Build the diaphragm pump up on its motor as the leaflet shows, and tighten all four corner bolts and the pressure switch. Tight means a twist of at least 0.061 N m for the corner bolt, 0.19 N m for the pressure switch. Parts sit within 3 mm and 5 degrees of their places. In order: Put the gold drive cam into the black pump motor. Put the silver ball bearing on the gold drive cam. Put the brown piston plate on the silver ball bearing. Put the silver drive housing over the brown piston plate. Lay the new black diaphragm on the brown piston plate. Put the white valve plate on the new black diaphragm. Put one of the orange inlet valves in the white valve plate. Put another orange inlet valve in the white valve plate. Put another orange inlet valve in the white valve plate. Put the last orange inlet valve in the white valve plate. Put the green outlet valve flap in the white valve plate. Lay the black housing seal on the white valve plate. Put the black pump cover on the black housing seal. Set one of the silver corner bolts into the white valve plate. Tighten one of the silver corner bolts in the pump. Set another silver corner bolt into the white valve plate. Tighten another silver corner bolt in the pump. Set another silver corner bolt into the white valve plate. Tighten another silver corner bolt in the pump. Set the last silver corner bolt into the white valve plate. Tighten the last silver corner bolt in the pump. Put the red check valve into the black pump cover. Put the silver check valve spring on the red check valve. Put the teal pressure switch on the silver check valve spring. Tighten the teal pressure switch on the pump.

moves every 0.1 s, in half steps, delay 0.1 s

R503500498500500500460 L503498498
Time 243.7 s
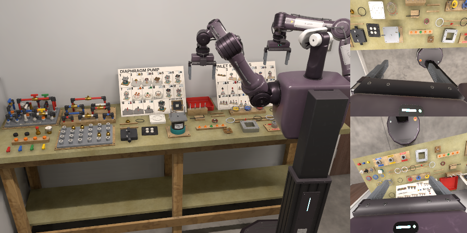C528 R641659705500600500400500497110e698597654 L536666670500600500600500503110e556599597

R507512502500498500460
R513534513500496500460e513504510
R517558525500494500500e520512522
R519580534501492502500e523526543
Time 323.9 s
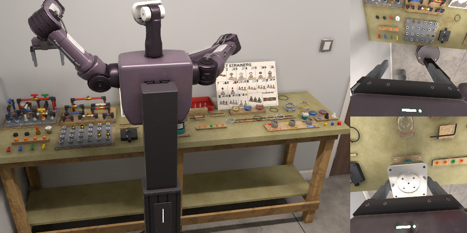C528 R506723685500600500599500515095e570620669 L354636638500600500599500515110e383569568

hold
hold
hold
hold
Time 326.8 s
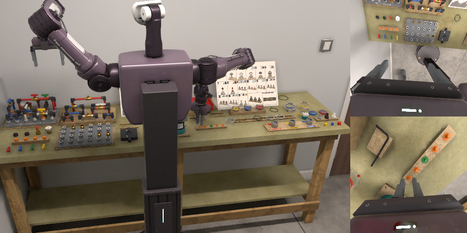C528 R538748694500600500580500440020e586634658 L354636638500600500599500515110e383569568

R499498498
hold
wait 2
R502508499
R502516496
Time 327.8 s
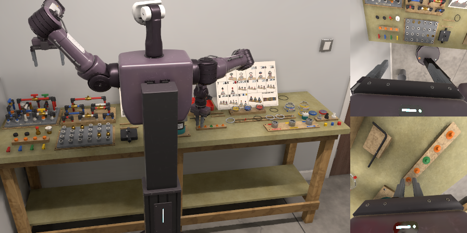C528 R538752694500600500580500440020e585636658 L354636638500600500599500515110e383569568

hold
R500498497500498500480
hold
hold
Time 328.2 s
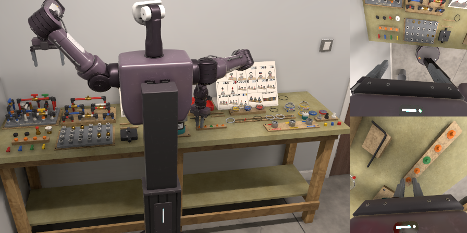C528 R538752694500600500581500441020e585636659 L354636638500600500599500515110e383569568

hold
hold
hold
R502496499
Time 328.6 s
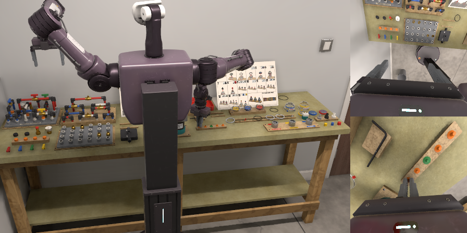C528 R538752694500600500581500441005e585636659 L354636638500600500599500515110e383569568

R502474499
R500448497
R496426498
R489410496500496500500
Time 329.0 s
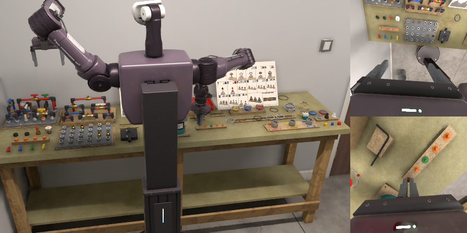C528 R538744694500600500581500441005e588632656 L354636638500600500599500515110e383569568

R479402493500492500500e507460492
R471402489500488500500e496460501
R460404488499484498500
R452408484499480498500
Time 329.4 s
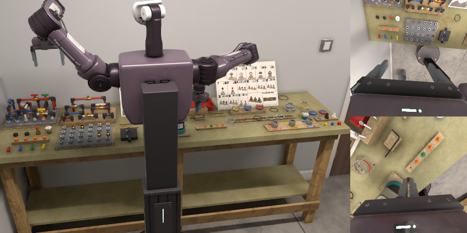C528 R533723692500600501585501447005e589624655 L354636638500600500599500515110e383569568

R446410484500478500500e471444518
R444418481498476501500e464428518
R435448475499470498500e454446529
R425486470500466500500e446474538
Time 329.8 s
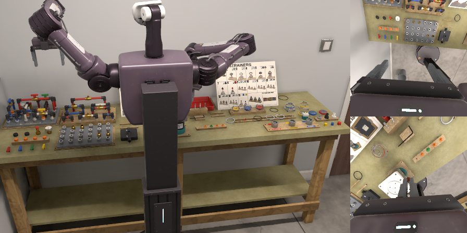C528 R520705689500600501593500463005e582612659 L354636638500600500599500515110e383569568

R424522465498466501500
R430542466498470501500
R453546476501480502500
R480536488501490502500
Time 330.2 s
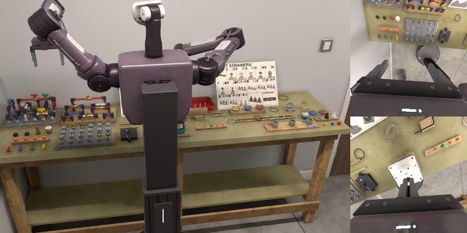C528 R504710682500600500599500486005e570613668 L354636638500600500599500515110e383569568

R498520494
hold
hold
hold
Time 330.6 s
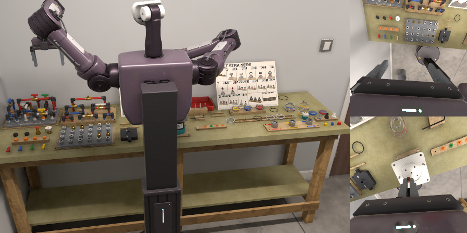C528 R503714681500600500599500489005e569614668 L354636638500600500599500515110e383569567

hold
R500502497
R502506493
R502508493
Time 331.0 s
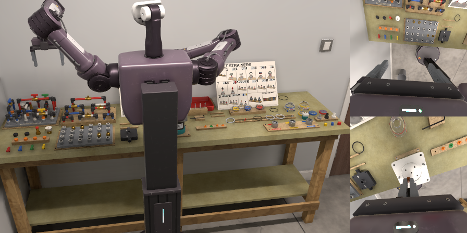C528 R503715681500600500599500489005e569615669 L354636638500600500599500515110e383569568

R503508498
R503510498
R503510498
R500510497
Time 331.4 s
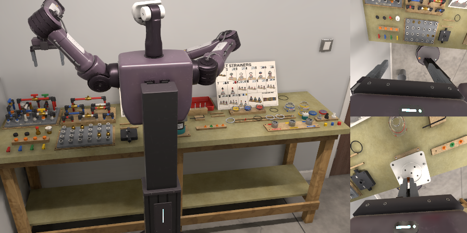C528 R503717681500600500599500489005e569616669 L354636638500600500599500515110e383569568

R500512497
R500514497
R500516497
hold
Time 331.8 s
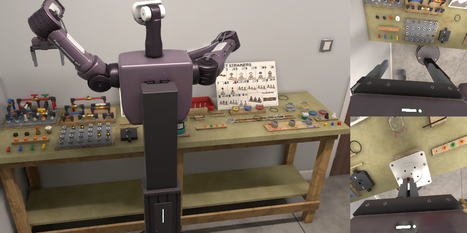C528 R503718681500600500599500489006e568617669 L354636638500600500599500515110e383569568

hold
hold
R500506497
R500502497500500500514
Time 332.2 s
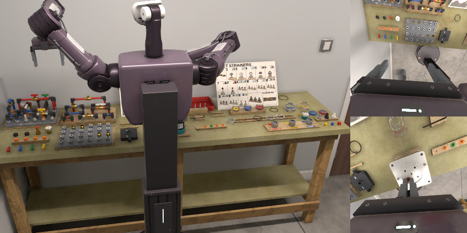C528 R503718681500600500599500489005e568617669 L354636638500600500599500515110e383569568

R500502497500500500507
hold
hold
R503494498
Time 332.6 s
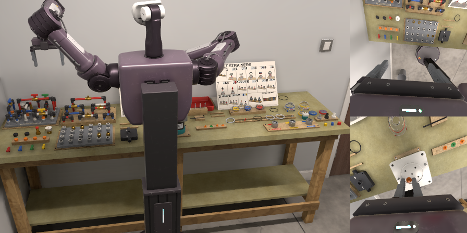C528 R503718681500600500599500489012e568617670 L354636638500600500599500515110e383569568

R503474498e503480495
R506450501500502500507
R515434503500506500500
R526432507498514501500
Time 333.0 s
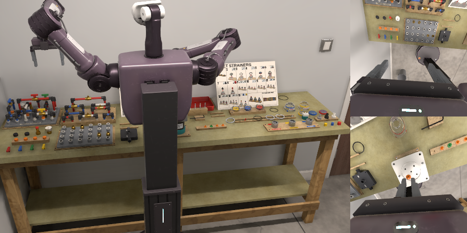C528 R504709682500600500599500487012e571612667 L354636638500600500599500515110e383569568

R553450519498528501500
R578474531500540500500e553484458
R591502535500544500500e549492459
R590528536500546500500e545514467
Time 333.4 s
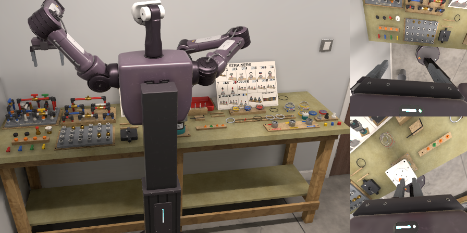C528 R519703687500600500592500460019e582609658 L354636638500600500599500515110e383569568

R579554529500540500500e538538477
R570572521502534499500e529546485
R566580516502532499500
R564580513500530500500
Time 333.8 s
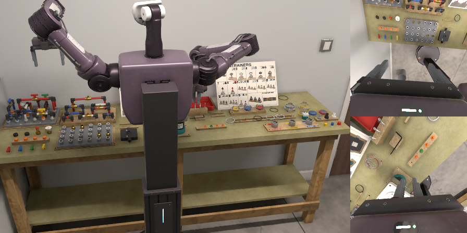C528 R535717693500600500577500436019e590618653 L354636638500600500599500515110e383569568

R561582510500530500500e519554488
R555584508502526499500e514554492
R538586506502518499500e501546504
R517584505e489544511
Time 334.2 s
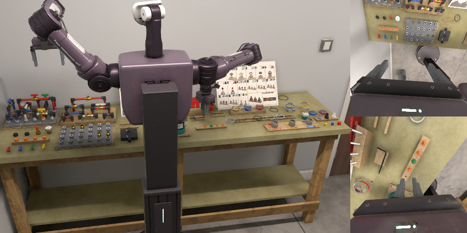C528 R547737695500600500563500423019e592628652 L355636638500600500599500515110e383569568

R506568501500504500500
R502546499
R499522498503500500500
hold
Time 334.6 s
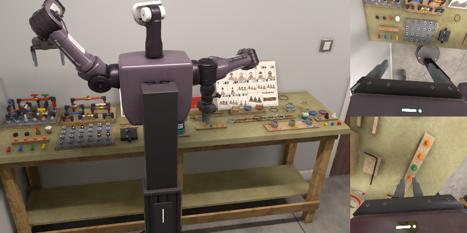C528 R547748696500600500562500422019e590634654 L354636638500600500599500515110e383569568

hold
hold
R500510497
R499518496
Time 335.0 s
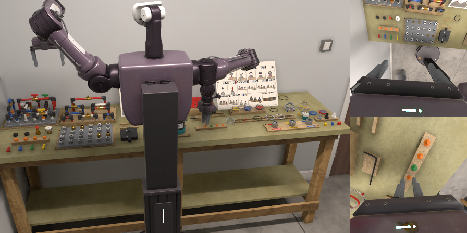C528 R547749696500600500562500422019e590634654 L354636638500600500599500515110e383569568

R501520494
R501516494
hold
hold
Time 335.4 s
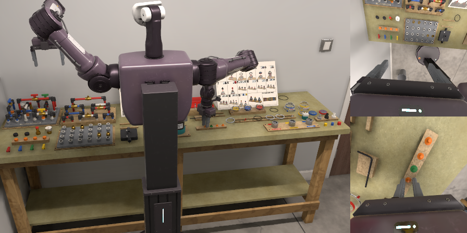C528 R547752695500600500562500422019e589636654 L354636638500600500599500515110e383569568

R500498500500500500480
hold
hold
hold
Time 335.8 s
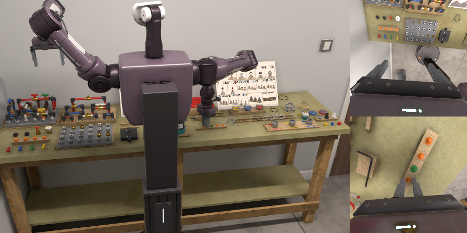C528 R547752695500600500562500422017e589636655 L354636638500600500599500515110e383569568

hold
hold
R500496497
R500478497
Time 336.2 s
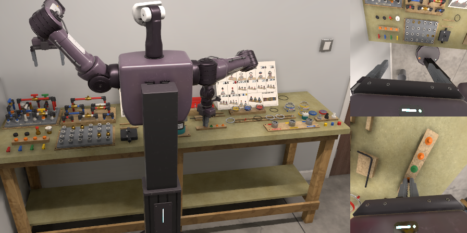C528 R547752695500600500562500422006e589636654 L354636638500600500599500515110e383569568

R499456498
R495430497500498500500
R491412495500496500500
R481406495500494500500e510468490
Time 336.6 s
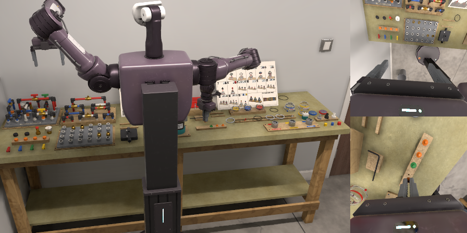C528 R546738695500600501563501423006e593631650 L354636638500600500599500515110e383569568

R471408492499490498500e500464500
R458412492499486498500e489468511
R450416491498484501500e484472515
R445416492498482501500e478462520
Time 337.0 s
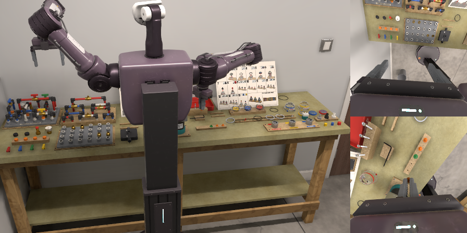C528 R537718694500600500570501429006e592624651 L354636638500600500599500515110e383569568

R441420490500480500500e465448527
R435436485499478498500e455440533
R425452483500476500500e446452538
R415484483500472500500
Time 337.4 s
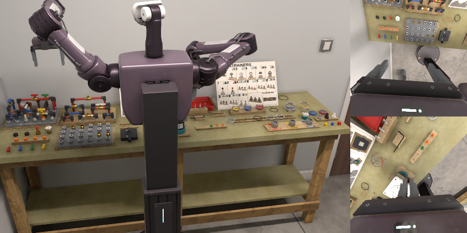C528 R523704691500600500581500442006e584612657 L354636638500600500599500515110e383569568

R414516481500470500500
R419532485498472501500
R427538489500476503500
R455536492501484502500
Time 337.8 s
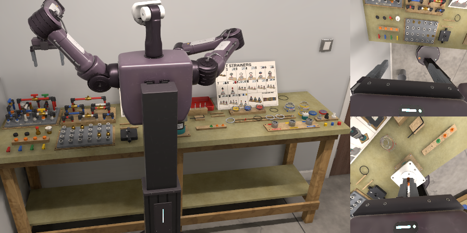C528 R504710689500600500592499460006e570613668 L354636638500600500599500515110e383569568

R481530495
R496516495501498502500
hold
R504500499
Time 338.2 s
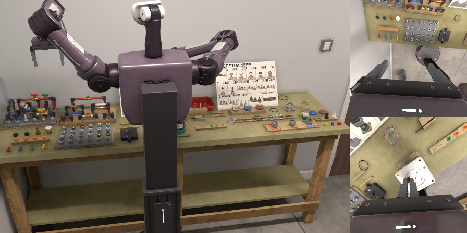C528 R501714688500600500593500464006e567615670 L354636638500600500599500515110e383569567

hold
hold
hold
R502500499
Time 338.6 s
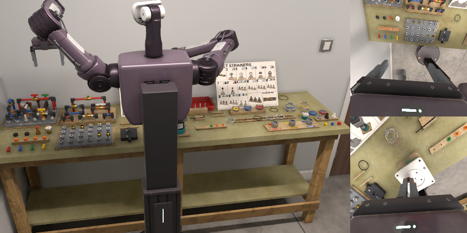C528 R501714688500600500593500464006e567616670 L354636638500600500599500515110e383569568

R503504498
R505508496
R503510498
R503510498e492502503
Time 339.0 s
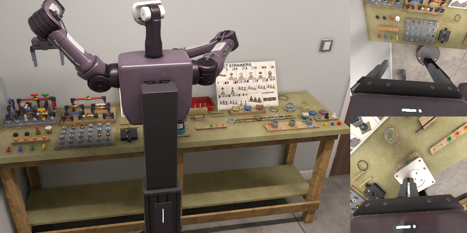C528 R502716688500600500593500464006e567616670 L354636638500600500599500515110e383569568

R503510498e494498502
R502508499
R502510499
R503514498
